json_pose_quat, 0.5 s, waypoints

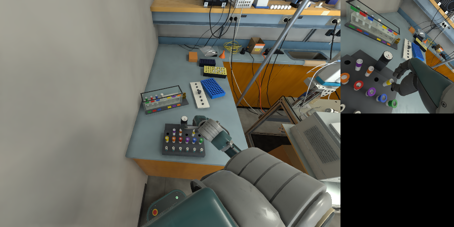R 351 -333 121, 4 -1 -100, 85 -52 4, 16, tips 15 31 124, 24 62 126, 7 62 125, -10 40 66, -21 39 59. Base. Head -29 54. Camera 114 -40 742, 52 -28 -81, -48 -88 0
{"arm": {"position": [0.351, -0.333, 0.121], "rotation": [0.013, 0.872, 0.488, 0.018], "gripper": 0.016, "thumb": [0.015, 0.031, 0.124], "index": [0.024, 0.062, 0.126], "middle": [0.007, 0.062, 0.125], "ring": [-0.010, 0.040, 0.066], "little": [-0.021, 0.039, 0.059]}, "base": [0.000, 0.000, 0.000], "head": [-0.499, 0.937]}

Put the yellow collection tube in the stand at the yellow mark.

{"arm": {"position": [0.351, -0.333, 0.119], "rotation": [0.013, 0.872, 0.488, 0.017], "gripper": 0.017}}
